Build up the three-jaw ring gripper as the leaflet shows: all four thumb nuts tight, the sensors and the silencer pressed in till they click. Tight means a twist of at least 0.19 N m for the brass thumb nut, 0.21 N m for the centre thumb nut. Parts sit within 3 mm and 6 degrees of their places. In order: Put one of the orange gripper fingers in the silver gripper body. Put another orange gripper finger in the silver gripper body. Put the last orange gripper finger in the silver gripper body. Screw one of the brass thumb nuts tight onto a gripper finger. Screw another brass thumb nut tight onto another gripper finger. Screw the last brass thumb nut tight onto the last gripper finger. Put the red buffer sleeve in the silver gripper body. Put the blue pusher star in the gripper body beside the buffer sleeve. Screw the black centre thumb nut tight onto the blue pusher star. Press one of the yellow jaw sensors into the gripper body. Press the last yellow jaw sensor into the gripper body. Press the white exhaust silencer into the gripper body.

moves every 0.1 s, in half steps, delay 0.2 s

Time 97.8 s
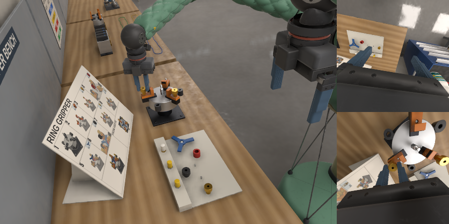C537 R462632464500600500599500486024e545555560 L555576351500600501524501403110e661541285

hold
R500498503500476500500
R500498503500432500500
R501498502500400500500
R502498503500390500500
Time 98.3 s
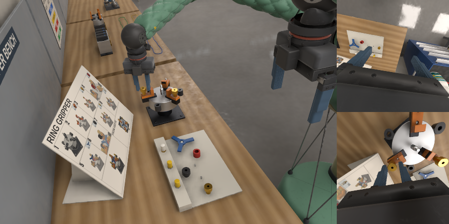C537 R462632464500600500600500494032e545556560 L555576351500600501524501403110e661541285

R502498503500388500500
R502496503500388500500e486528490
R502498503500390500500
R501496502500392500500
R501498502500392500500
